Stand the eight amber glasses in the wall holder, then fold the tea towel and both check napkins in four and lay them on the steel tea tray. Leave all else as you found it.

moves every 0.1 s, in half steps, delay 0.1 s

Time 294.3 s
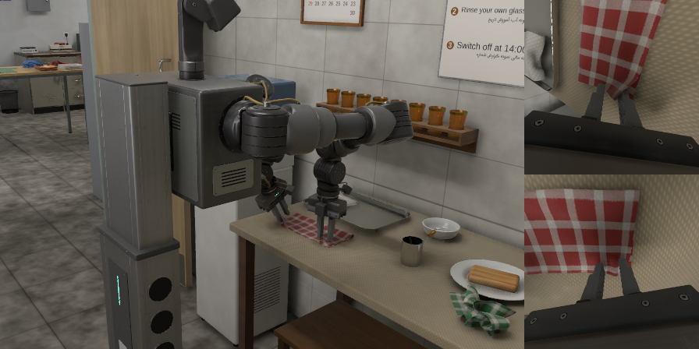C518 R553670614499600500579501439024e585569572 L522669653538587532433550445023e497569678

R500484482 L476488481
R501480478 L473486476e527484467
R501476474 L477482479499506504500e522470475
R505474474 L488476484499512510500e504464497
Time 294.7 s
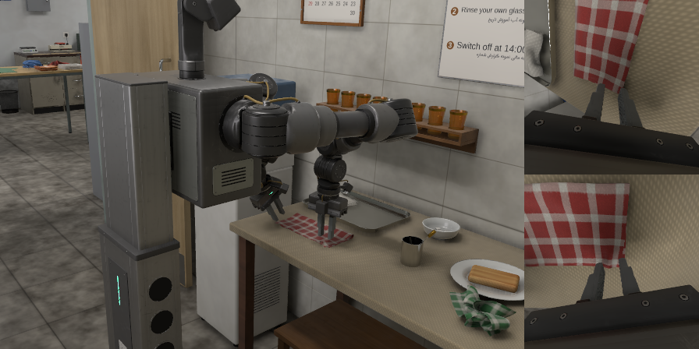C518 R553665610500600501579501439024e587566569 L517666649538587531432549446023e501565673

R511468475 L495470489498516516500e490464517
R517460476 L503464492498520518500e485456520
R522454471 L509462491497524520500e481454522
R527448465 L516462488497526522504
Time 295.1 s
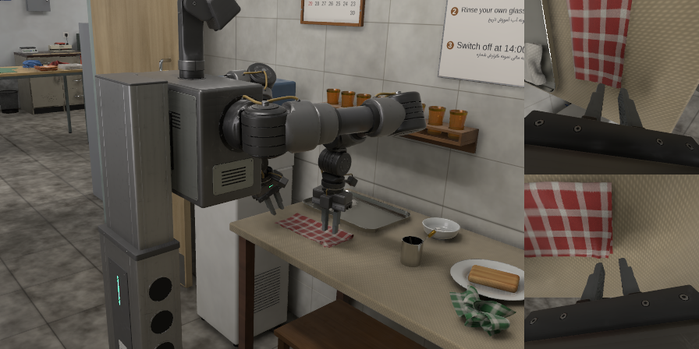C518 R556658605500600501579501439024e590560562 L518659647531592525420540456023e498557677

R529446462 L518472488498528518500
R534444460 L519482490498532514503
R536448456 L519492492498534512500
R541452453498502500500 L521494493499534510500
